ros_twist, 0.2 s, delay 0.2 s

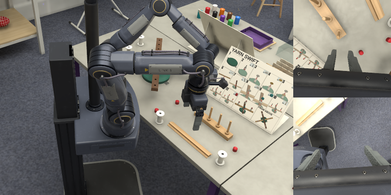R 288 -398 414, 0 0 -100, 0 -100 0, 110. L 507 25 158, -1 0 -100, -98 19 1, 28. Base. Camera -88 -1224 1260, 18 73 -66, 98 -18 7

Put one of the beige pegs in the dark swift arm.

right_twist: {linear: {x: -0.001, y: -0.002, z: 0.000}, angular: {x: 0.00, y: 0.00, z: 0.00}}
right_gripper: {position: 0.110}
left_twist: {linear: {x: 0.075, y: -0.148, z: -0.036}, angular: {x: 0.00, y: 0.03, z: 0.46}}
left_gripper: {position: 0.028}
cmd_vel: {linear: {x: 0.000, y: 0.000}, angular: {z: 0.00}}
